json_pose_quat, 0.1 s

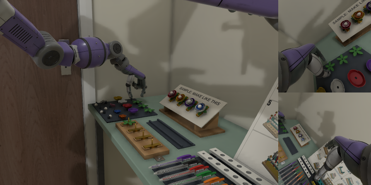R 493 -163 372, 0 0 -100, 95 30 0, 96, tips 15 -12 123, 21 106 124, 4 106 125, -13 107 122. L 615 414 43, 0 0 -100, -99 13 0, 23, tips 16 -21 125, 15 -73 126, 7 -44 74, -10 -40 66. Base. Camera 83 -458 339, 51 82 -27, 85 -53 1
{"right": {"position": [0.493, -0.163, 0.372], "rotation": [0.001, 0.591, 0.807, -0.001], "gripper": 0.096, "thumb": [0.015, -0.012, 0.123], "index": [0.021, 0.106, 0.124], "middle": [0.004, 0.106, 0.125], "ring": [-0.013, 0.107, 0.122]}, "left": {"position": [0.615, 0.414, 0.043], "rotation": [0.000, 0.660, -0.751, 0.000], "gripper": 0.023, "thumb": [0.016, -0.021, 0.125], "index": [0.015, -0.073, 0.126], "middle": [0.007, -0.044, 0.074], "ring": [-0.010, -0.040, 0.066]}, "base": [0.000, 0.000, 0.000]}

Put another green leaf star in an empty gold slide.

{"left": {"position": [0.616, 0.414, 0.034], "rotation": [0.001, 0.660, -0.752, 0.000], "middle": [0.007, -0.044, 0.075]}}
